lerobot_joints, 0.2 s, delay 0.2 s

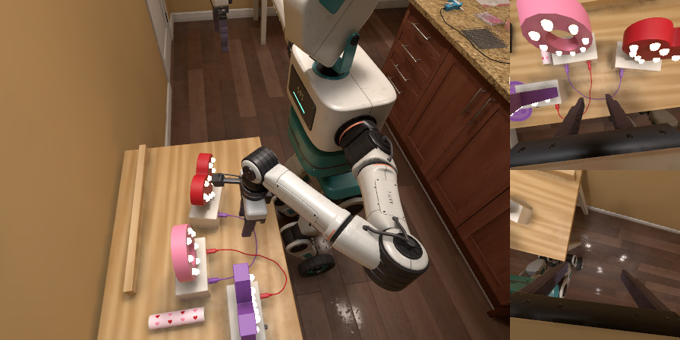R joints 168 70 -131 108 123 -115 37, 313 -381 350, 0 0 -100, 0 -100 0, 128. L joints 123 67 -109 127 -79 87 -128, 381 273 185, 14 -1 -99, -10 -100 0, 52. Torso joints 331. Base. Camera 451 632 927, -15 -57 -80, -97 25 1
{"right_j1.pos": 167.6, "right_j2.pos": 69.7, "right_j3.pos": -130.6, "right_j4.pos": 107.9, "right_j5.pos": 123.1, "right_j6.pos": -115.2, "right_j7.pos": 36.6, "right_grip.pos": 100, "left_j1.pos": 123.3, "left_j2.pos": 67.1, "left_j3.pos": -109.2, "left_j4.pos": 126.6, "left_j5.pos": -79.3, "left_j6.pos": 87.0, "left_j7.pos": -127.9, "left_grip.pos": 40, "t1.pos": 330.9, "forward.pos": 0.0, "left.pos": 0.0, "turn_left.pos": 0.0}

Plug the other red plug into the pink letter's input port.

{"done": true}
